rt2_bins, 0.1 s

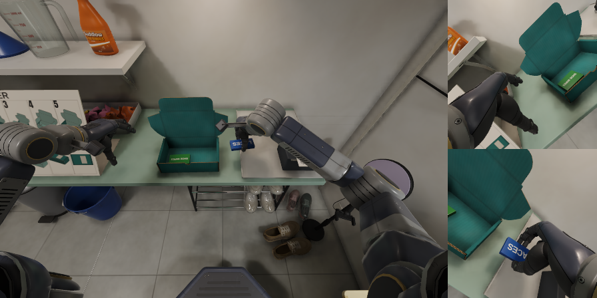R 552 -64 97, 4 1 -100, 99 15 4, 38, tips 15 12 125, 23 65 125, 6 65 125, -10 42 61, -21 40 55. L 488 322 145, 23 -5 -97, -95 20 -24, 96, tips 15 13 123, 23 -106 124, 6 -106 125, -10 -40 66, -21 -39 60. Base. Head 0 49. Camera 111 0 559, 66 0 -75, 0 -100 0

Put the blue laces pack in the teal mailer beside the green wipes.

0 127 145 128 127 128 125 194 128 126 128 128 130 128 128 129 129 128 128 128 128 128 128 128 128 128 128 128 128 0 128 128 128 128 128 128 128 128 128 128 128 128 128 128 128 128 128 128 128 128
